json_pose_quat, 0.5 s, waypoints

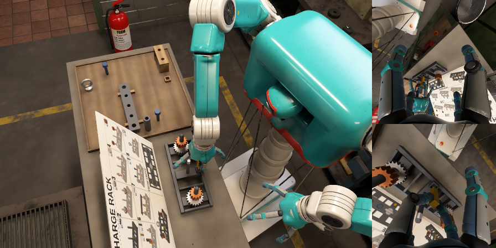R 407 -28 98, 0 0 -100, 31 95 0, 8, tips 0 -11 123, 78 0 121, 0 10 123, -84 0 118. L 351 231 189, 18 -36 -92, 33 90 -28, 126, tips 0 73 123, 73 0 123, 0 -73 123, -73 0 123. Camera 699 290 1005, -31 -43 -85, -85 53 3
{"right": {"position": [0.407, -0.028, 0.098], "rotation": [0.003, -0.155, -0.988, -0.002], "gripper": 0.008, "thumb": [0.000, -0.011, 0.123], "index": [0.078, 0.000, 0.121], "middle": [0.000, 0.010, 0.123], "ring": [-0.084, 0.000, 0.118]}, "left": {"position": [0.351, 0.231, 0.189], "rotation": [0.121, 0.151, 0.967, -0.165], "gripper": 0.126, "thumb": [0.000, 0.073, 0.123], "index": [0.073, 0.000, 0.123], "middle": [0.000, -0.073, 0.123], "ring": [-0.073, 0.000, 0.123]}}

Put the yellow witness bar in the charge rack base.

{"right": {"position": [0.408, -0.029, 0.094], "gripper": 0.000, "thumb": [0.000, 0.004, 0.113], "middle": [0.000, -0.012, 0.108]}, "left": {"position": [0.351, 0.230, 0.189]}}
